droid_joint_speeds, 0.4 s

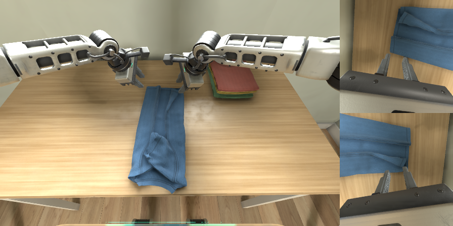R joints 79 25 -97 83 -106 56 -41, 542 -41 904, 28 27 -92, 92 18 34, 33. L joints 76 33 -93 79 -102 51 -48, 573 114 901, 32 -30 -90, -93 5 -35, 32. Torso joints 462. Base. Head 0 54. Camera 113 0 1325, 58 0 -81, 0 -100 0

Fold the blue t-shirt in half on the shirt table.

[-0.15, -0.06, 0.10, -0.39, 0.00, -0.25, 0.12, 0.70, 0.00, 0.00, 0.00, 0.00, 0.00, 0.00, 0.00, 0.71, 0.000, 0.000, 0.000, 0.000, 0.00, 0.00]
